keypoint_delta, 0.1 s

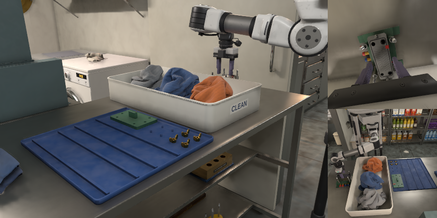R 291 296 1369, 0 100 0, 72 0 -69, 56. Base. Camera 403, -1 33 94, 100 3 0

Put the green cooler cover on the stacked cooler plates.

R478459481496499496503499503 B500500500
